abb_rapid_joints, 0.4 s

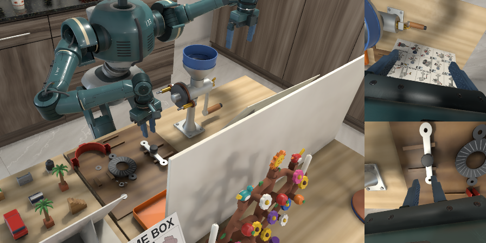R joints 70 44 -68 112 -100 96 58, 429 -149 888, 5 11 -99, 11 -99 -11, 25. L joints 128 47 -97 88 116 -111 44, 440 265 1150, 0 0 -100, 0 100 0, 110. Torso joints 330. Base. Camera 1192 -697 1682, -58 54 -62, 64 77 7
T_ROB_R: MoveAbsJ [70.1,43.8,-67.8,112.4,-100.2,95.7,58.3], vmax, fine, tool0;
T_ROB_R: g_MoveTo 25.5;
T_ROB_L: MoveAbsJ [127.9,47.3,-97.2,88.1,115.7,-111.3,44.1], vmax, fine, tool0;
T_ROB_L: g_MoveTo 110.0;
Set_torso [330.0];
Set_base [0.0,0.0,0.0];

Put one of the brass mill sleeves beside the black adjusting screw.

T_ROB_R: MoveAbsJ [59.0,58.3,-56.4,120.6,-87.3,73.6,25.2], vmax, fine, tool0;
Set_base [-0.1,0.1,0.0];
